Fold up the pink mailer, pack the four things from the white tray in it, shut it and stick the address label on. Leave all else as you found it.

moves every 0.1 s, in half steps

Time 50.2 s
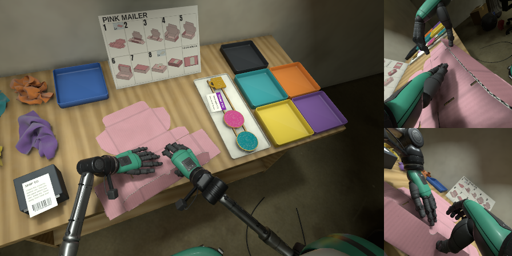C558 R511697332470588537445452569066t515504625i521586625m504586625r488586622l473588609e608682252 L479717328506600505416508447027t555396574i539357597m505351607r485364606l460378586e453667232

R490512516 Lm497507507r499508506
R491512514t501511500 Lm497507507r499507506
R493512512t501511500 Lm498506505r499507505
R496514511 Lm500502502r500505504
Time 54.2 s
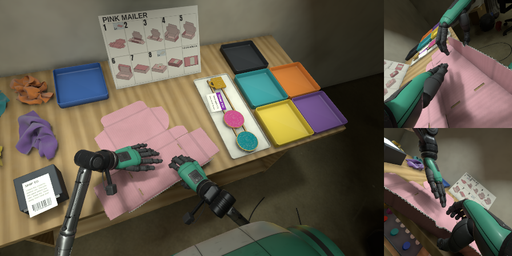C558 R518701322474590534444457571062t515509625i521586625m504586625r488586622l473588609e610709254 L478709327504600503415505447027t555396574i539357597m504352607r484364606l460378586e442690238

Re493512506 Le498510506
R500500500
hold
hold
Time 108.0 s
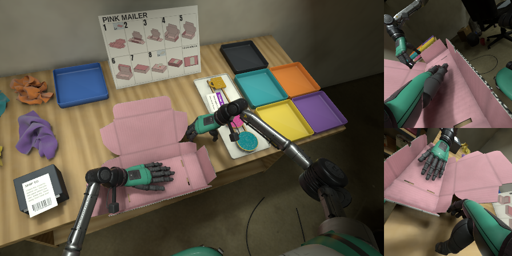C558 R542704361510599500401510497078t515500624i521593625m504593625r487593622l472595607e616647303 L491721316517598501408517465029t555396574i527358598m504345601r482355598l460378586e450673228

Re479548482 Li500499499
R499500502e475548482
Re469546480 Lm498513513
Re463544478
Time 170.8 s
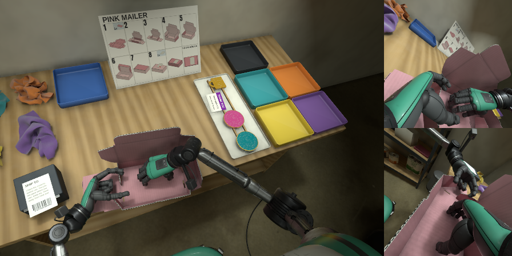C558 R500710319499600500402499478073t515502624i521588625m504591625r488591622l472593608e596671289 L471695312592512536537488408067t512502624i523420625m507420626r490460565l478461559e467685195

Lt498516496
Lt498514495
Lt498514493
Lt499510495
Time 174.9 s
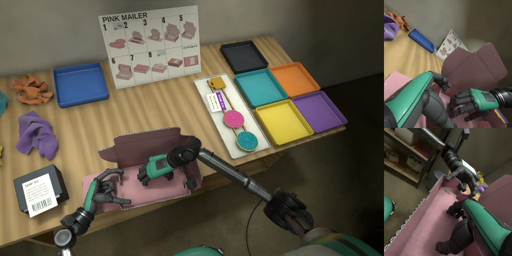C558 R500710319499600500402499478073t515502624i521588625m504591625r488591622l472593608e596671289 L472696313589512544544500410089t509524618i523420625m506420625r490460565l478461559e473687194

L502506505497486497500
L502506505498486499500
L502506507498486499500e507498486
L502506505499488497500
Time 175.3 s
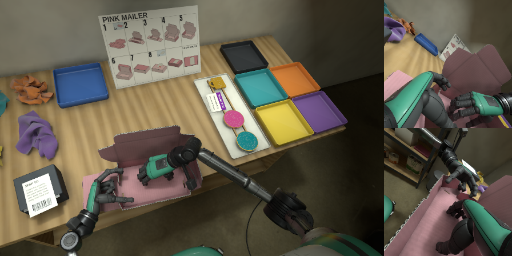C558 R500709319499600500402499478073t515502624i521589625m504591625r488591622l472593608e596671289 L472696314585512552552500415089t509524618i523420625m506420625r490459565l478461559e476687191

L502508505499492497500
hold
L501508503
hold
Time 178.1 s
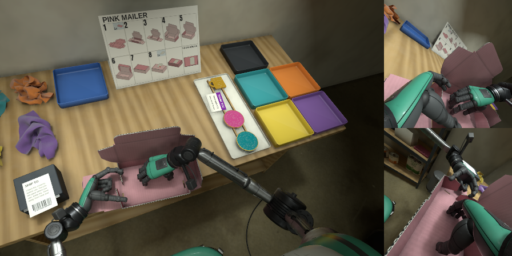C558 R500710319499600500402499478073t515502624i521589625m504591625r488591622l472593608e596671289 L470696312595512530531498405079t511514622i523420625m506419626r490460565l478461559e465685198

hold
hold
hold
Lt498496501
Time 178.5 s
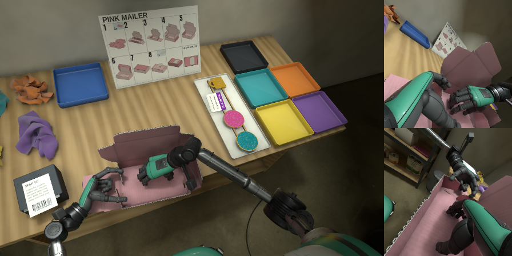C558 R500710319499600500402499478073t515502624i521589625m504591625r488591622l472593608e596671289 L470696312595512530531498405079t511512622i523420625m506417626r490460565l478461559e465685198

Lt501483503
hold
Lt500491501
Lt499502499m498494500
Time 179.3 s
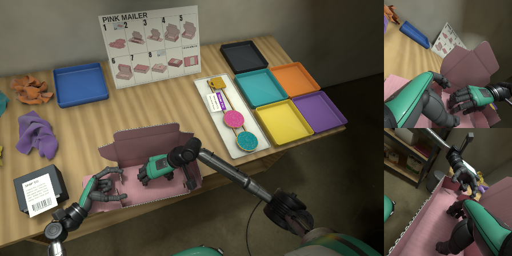C558 R500709319499600500402499478073t515502624i521589625m504591625r488591622l472593608e596671289 L470696312595512530530499405070t512501624i523420625m507412626r490460565l478461559e465685198

hold
hold
L498510506500500500500
L499512508504500501500
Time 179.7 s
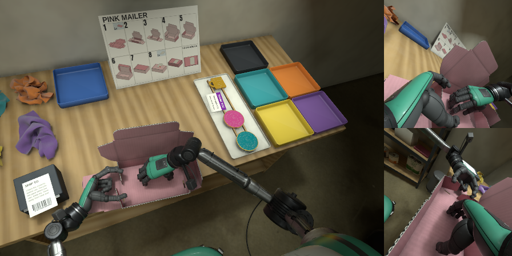C558 R500709319499600500402499479073t515502624i521589625m504591625r488591622l472593608e596671289 L470696312595511530530500405070t513501623i523420625m507412626r490460565l478461559e465685198

L498514510504498501500
L498516510504498501500
L499516508506500502500
L499516508506500502500
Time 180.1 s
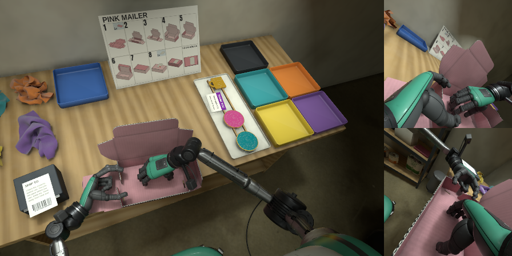C558 R500710319499600500402499479073t514502624i521589625m504591625r488591622l472593608e596671289 L470696313594512531530506405070t516500624i523420625m507410626r490460565l478461559e467685200

Lm496496500
Lt494501499m497498500
hold
Lm497500500
Lt496493501m497507499
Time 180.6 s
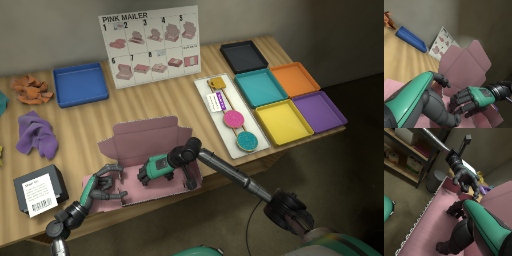C558 R500710319499600500402499478073t514502624i521589625m504591625r488591622l472593608e596671289 L470696314594512531531507405070t516499623i523420625m507409626r490460565l478461559e467686201

Lt497488501m496510499
Lm496508500
Lt497497500m496499501
L499512504t497504500m496492501
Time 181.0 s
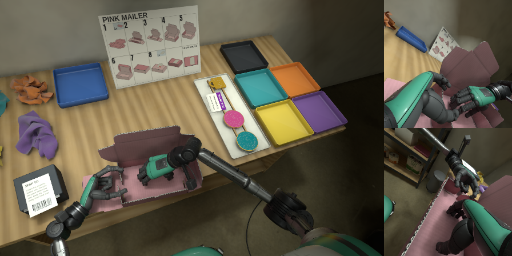C558 R500710319499600500402499478073t514502624i521589625m504591625r488591622l472593608e596671289 L470697313594512531531508405056t516490625i523420625m506418626r490460565l478461559e467686201

Lt498506500m497489500
Lm497488500
hold
hold
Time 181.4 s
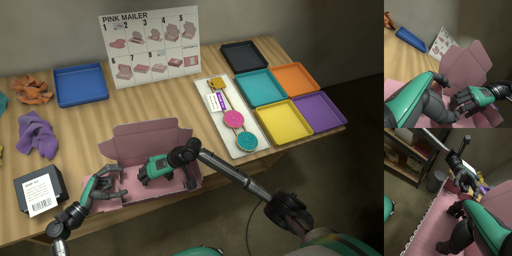C558 R500710319499600500402499479073t514502624i521589625m504591625r488591622l472593608e596671289 L470697314594512531531508405065t516494625i523420625m507409626r490460565l478461559e467686201

hold
hold
hold
L500514500
R502510501
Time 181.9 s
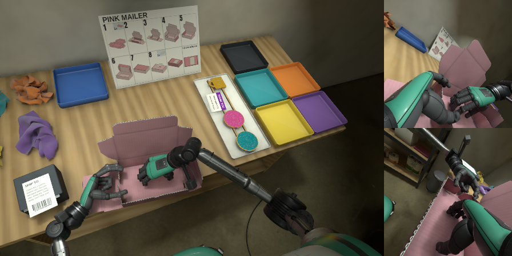C558 R500710319499600500402499479073t514502624i521589625m504591625r488591622l472593608e596671289 L470697314594512531531508405066t516494625i523420625m508407626r490460565l478461559e468686201

R500476500 L500514500
R499442502
R497442503t500500501
Rm500501500
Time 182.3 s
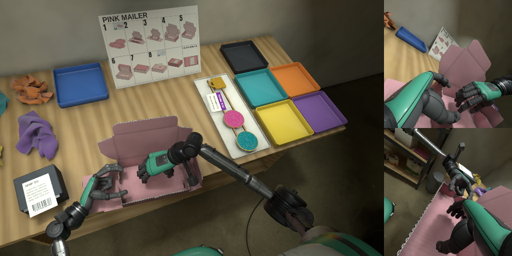C558 R500701319499600500402499478072t515503624i521590625m504590625r488591622l472593608e596670291 L470697313594512531531508405066t517494625i523420625m508407626r490460565l478461559e468686200

hold
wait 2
R499500502
R499500504
hold
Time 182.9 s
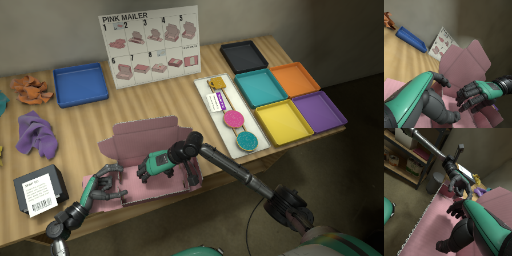C558 R500701319499600500402499478072t515503625i521590625m504591625r488591622l472593608e596670291 L470697313594512531531508405066t517494625i523420625m508406626r490460565l478461559e468686200

R499502504
hold
hold
R510464502499500504500i500497500m500497500r500498500l500493501
R523428502498500506500t500506499i500492500m500491500r500492500l500488501
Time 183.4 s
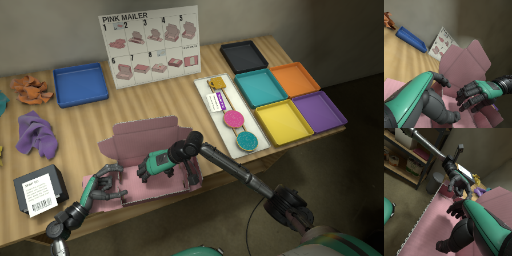C558 R500699319498600499402498478072t515503625i521590625m504591625r488591622l473591608e596669291 L470697313594511531531508405066t517494625i523420625m508406626r490460565l478461559e468686200

R530408505500500506500t500509499i500488500m500488500r500489500l500492501
R532416505498498506500t500510499i500489500m500489500r500489500l500494500
R550438510497498509500t500504500i500495500m500495500r500495500l500496500
R568462517495498513500t500504500i500497500m500497500r500496500
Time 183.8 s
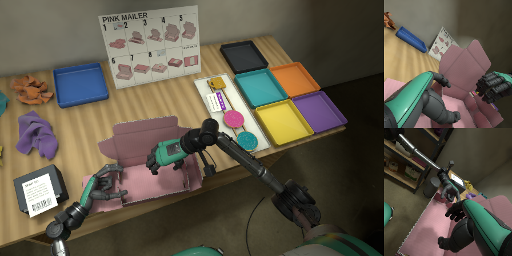C558 R508682320492600499403492478049t515513624i521577625m504578625r488579622l473580609e603666294 L470697313594511531531508405066t517494625i523420625m508406626r490460565l478461559e468686200

R586482521494498515500t500504500i500499500r500498500 L502512501
R592490523494496515500t501500500m500501500
R595494525494496515500t501505500i500497500m500499500
R595496525494496517500t500502500i500499500
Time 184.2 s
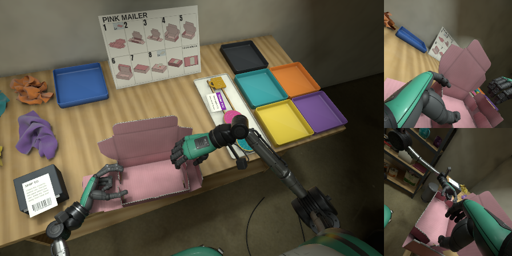C558 R526678324481598496405480476046t515515624i521576625m504577625r488577622l473579609e618666288 L470697313594512531531508405066t517494625i523420625m508406626r490460565l478461559e468686200

R595506526494498521500t500505500i500498500
R593520526493498525500t499500500i500502500
R581536523491500524500
R561552520492500521500t500499500
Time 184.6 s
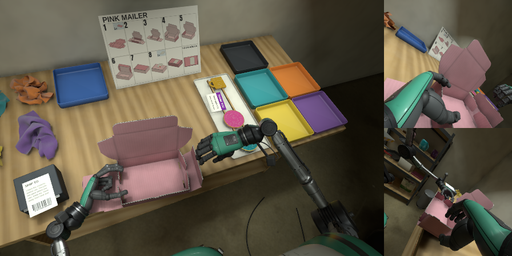C558 R544681328465593491410464476043t515518624i521576625m504576625r488577622l473579609e630666279 L470697313594512531531508405066t517494625i523420625m508406626r490460565l478461559e468686200

R534574512496500511500
R512584507498500506500
R501558503
R499524502
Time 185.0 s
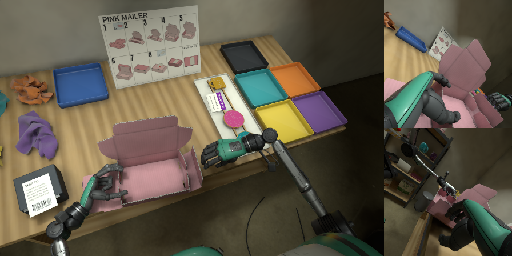C558 R548695330458590489413457477043t515518624i521576625m504576625r488577622l473579609e630670273 L470697313594512531531508405066t517494625i523420625m508406626r490460565l478461559e468686200

hold
hold
R485502499
R472504494
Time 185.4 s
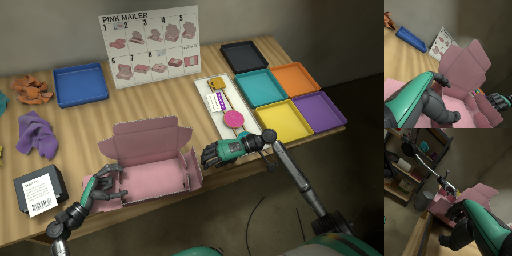C558 R547695330459591489412458477043t515518624i521576625m504576625r488577622l473579609e630670274 L470697313594512531531508405066t517494625i523420625m508406626r490460565l478461559e468686200

R465502491
R466500494
R466500494
R466500494499500502500
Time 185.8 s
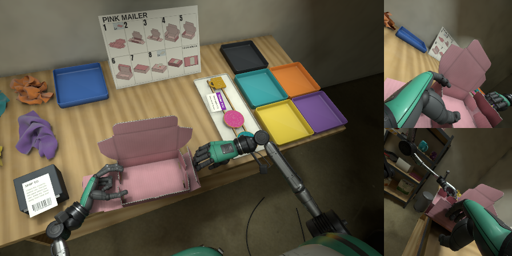C558 R541696328459591489412458477043t515518624i521576625m504576625r488577622l473579609e627672274 L470697313594512531531508405066t517494625i523420625m508406626r490460565l478461559e468686200

R465500491
R464500493499500502500
R464502493499500502500
R464502493499500504500
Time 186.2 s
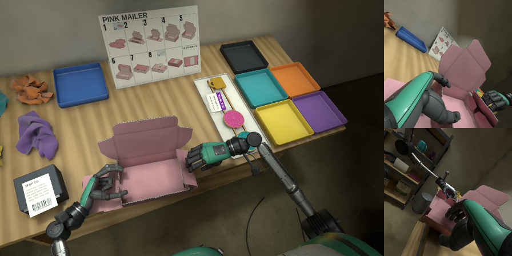C558 R534695326458590489413456477043t515518624i521576625m504576625r488577622l473579609e623673275 L470697313594512531531508405066t517494625i523420625m508406626r490460565l478461559e468686200

R467504492499500504500
R467504492499500504500
R466504494
R466504494
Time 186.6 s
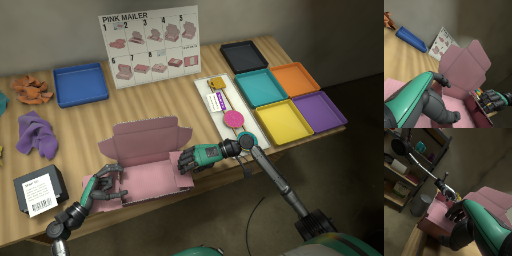C558 R527696324456589488414454477043t515518624i521576625m504576625r488577622l473579609e619675275 L470697313594512531531508405066t517494625i523420625m508406626r490460565l478461559e468686200

R466506494
R468508495501500498500
R478504496
hold
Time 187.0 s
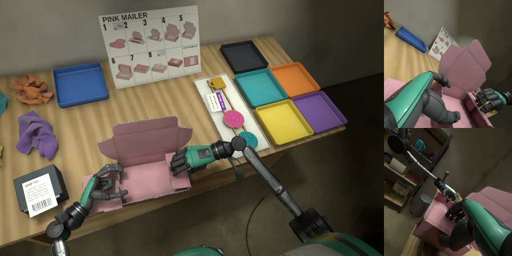C558 R521697323456589488414455477044t515517624i521576625m504576625r488577622l473579609e616676276 L470697313594512531531508405066t517494625i523420625m508406626r490460565l478461559e468686200

R497502501
Rm500501501
hold
R496506500501500492500
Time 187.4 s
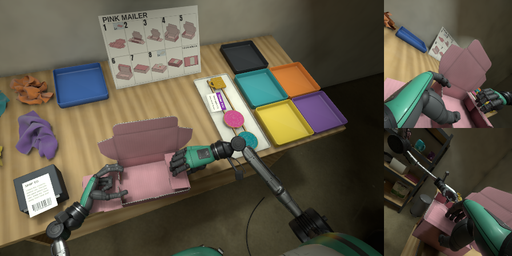C558 R521697323456589488414455477045t515517624i521576625m504576625r488577622l473579609e616676276 L470697313594512531531508405066t517494625i523420625m508406626r490460565l478461559e468686200

R494508500504500484500t500502500
R494510498505500481500t500502501m501500500
R494512498505500481500
R496512499505500481500m501499500
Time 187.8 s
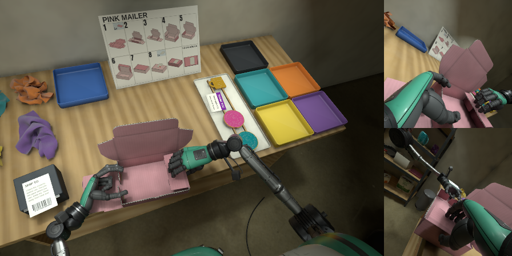C558 R520698322467594492409466476044t515518625i521576625m504577625r488577622l473579609e616674279 L470697313594512531531508405065t517494625i523420625m508408626r490460565l478461559e468686200

R496514499503500480500t500501500
R496518499503500480500
R496520499503500480500t500500499m500498500
R496520499504498478500t500499499m500498501
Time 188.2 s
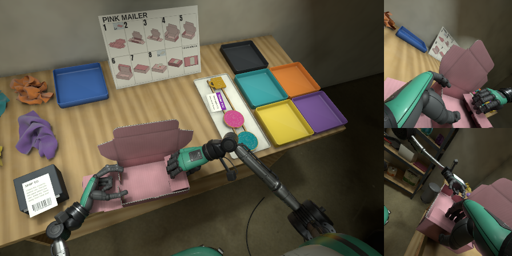C558 R520700322479598495406478476043t515518625i521576625m504577625r488577622l473579609e615673282 L470697313594512531531508405064t517494625i523420625m508409626r490460565l478461559e468686200

R496514500505500481500
R497510501503500486500
hold
hold
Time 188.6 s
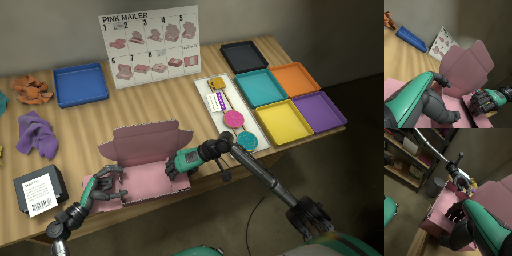C558 R520702322488599497404488475044t515517624i521577625m504576626r488577622l473579609e613672284 L470697313594512531531508405064t517493625i523420625m508409626r490460565l478461559e468686200

R499502502
Rt500502500i500497500r500497500l500496500
R501506503501500498500t500505500i500495500r500494500l500494500
R503510503502500494500i500495500l500494500
R505512504501500492500t500500501i500499500r500495500l500496500
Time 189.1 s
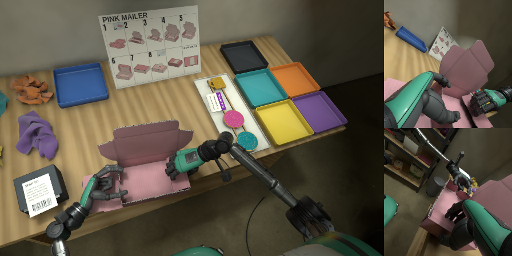C558 R521703322490599498404489475040t515520624i521574626m504576626r488572622l472573609e613672284 L470697313594512531531508405064t517493625i523420625m508409626r490460565l478461559e468686200

R507512505501500492500t500505499i500496499m500497499
R507512505500500494500
R509512503502500494500t500507499i500495499m500496499r500498499l500498500
R509510503503500492500
